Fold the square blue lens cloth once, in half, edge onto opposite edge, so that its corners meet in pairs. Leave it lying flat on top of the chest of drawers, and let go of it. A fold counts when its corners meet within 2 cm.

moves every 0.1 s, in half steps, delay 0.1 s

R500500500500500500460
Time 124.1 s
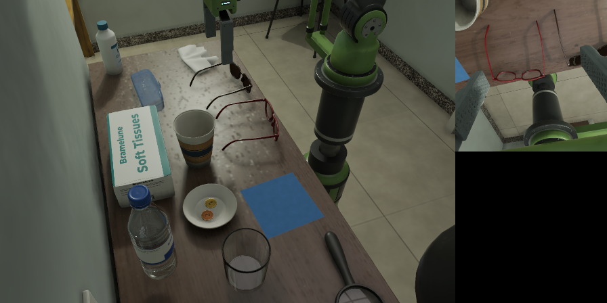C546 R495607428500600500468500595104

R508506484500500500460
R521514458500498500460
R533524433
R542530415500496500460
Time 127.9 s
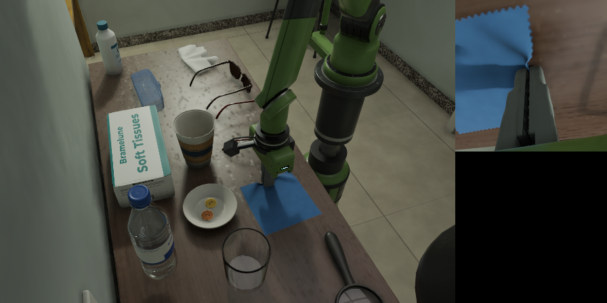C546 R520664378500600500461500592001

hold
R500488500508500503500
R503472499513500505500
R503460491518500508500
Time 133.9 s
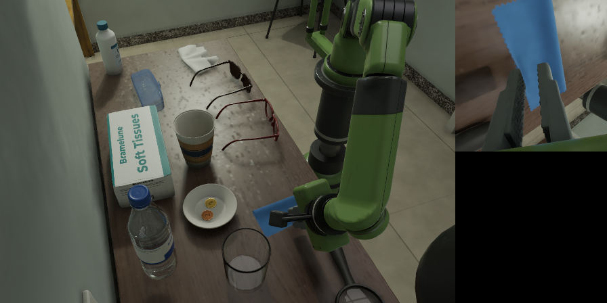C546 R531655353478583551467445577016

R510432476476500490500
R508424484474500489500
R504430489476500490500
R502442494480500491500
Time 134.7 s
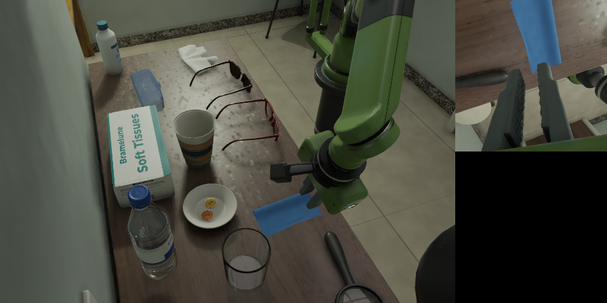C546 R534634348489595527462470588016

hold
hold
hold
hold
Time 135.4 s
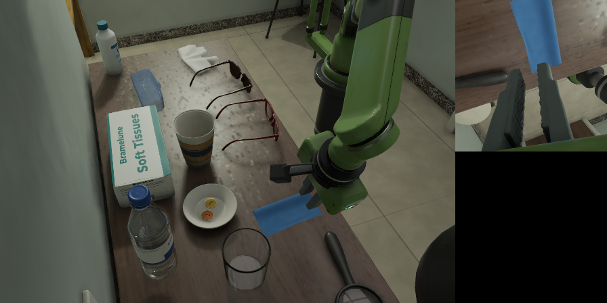C546 R534634347489595528462470588016

done
